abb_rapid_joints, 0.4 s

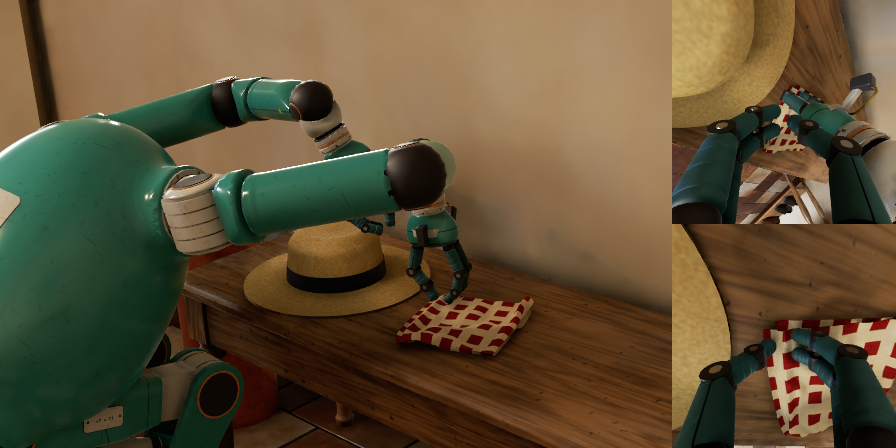R joints -37 120 79 114 -89 79 -60, 530 -342 479, 4 -10 -99, 33 -94 11, 16, tips 0 -17 145, 12 16 146, -12 16 146. L joints 146 18 -70 91 -103 80 61, 486 -253 601, 24 -38 -89, 65 -62 44, 6, tips 0 12 146, 12 -11 147, -12 -11 147. Torso joints 20. Camera -742 -1545 1243, 62 71 -34, 73 -68 -8
T_ROB_R: MoveAbsJ [-37.4,120.0,79.4,113.6,-88.6,79.2,-60.3], vmax, fine, tool0;
T_ROB_R: g_MoveTo 15.8;
T_ROB_R: Set_thumb [0.0,-17.0,145.4];
T_ROB_R: Set_index [11.5,16.1,146.3];
T_ROB_R: Set_middle [-11.5,15.8,146.3];
T_ROB_L: MoveAbsJ [145.8,17.7,-69.8,90.8,-102.8,80.3,60.7], vmax, fine, tool0;
T_ROB_L: g_MoveTo 6.0;
T_ROB_L: Set_thumb [0.0,11.9,145.5];
T_ROB_L: Set_index [11.5,-11.4,146.7];
T_ROB_L: Set_middle [-11.5,-10.9,146.6];
Set_torso [19.8];

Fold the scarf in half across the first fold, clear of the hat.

T_ROB_R: MoveAbsJ [-37.2,120.3,79.0,113.7,-89.8,79.8,-59.5], vmax, fine, tool0;
T_ROB_R: g_MoveTo 0.0;
T_ROB_R: Set_thumb [0.0,-4.5,141.4];
T_ROB_R: Set_index [11.5,7.1,143.3];
T_ROB_R: Set_middle [-11.5,6.9,143.3];
T_ROB_L: g_MoveTo 6.2;
T_ROB_L: Set_thumb [0.0,12.0,145.2];
T_ROB_L: Set_index [11.5,-11.7,147.4];
T_ROB_L: Set_middle [-11.5,-11.3,146.1];
